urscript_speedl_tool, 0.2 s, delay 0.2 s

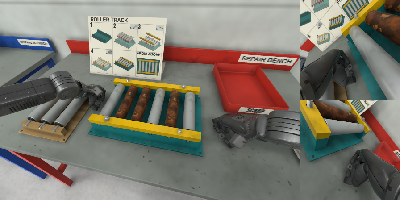R 248 470 268, 0 100 0, -30 0 95, 16, tips 18 25 107, 18 67 107, 7 44 65, -10 41 58, -22 41 52. L -247 470 448, 0 100 0, -21 0 -98, 14, tips 18 -26 107, 17 -67 107, 6 -44 65, -10 -41 57, -22 -41 53. Base. Camera 457, -2 71 71, 100 3 0

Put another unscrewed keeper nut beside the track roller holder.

speedl(in_tool([-0.003, -0.001, -0.040, 0.00, 0.00, 0.00]), a=5) # right
rq_move(204) # right
set_thumb([-0.004, 0.006, 0.000]) # right
set_index([0.001, -0.006, -0.002]) # right
set_middle([0.000, 0.002, 0.008]) # right
set_ring([0.000, 0.002, 0.015]) # right
set_little([0.001, 0.004, 0.015]) # right
speedl(in_tool([-0.001, 0.000, -0.044, 0.00, 0.00, 0.00]), a=5) # left
rq_move(207) # left
set_thumb([0.005, -0.016, 0.003]) # left
set_index([0.000, 0.000, 0.000]) # left
set_middle([0.000, 0.001, 0.012]) # left
set_ring([0.000, 0.001, 0.006]) # left
set_little([0.000, 0.000, 0.000]) # left
set_base([0.000, 0.000, 0.00])
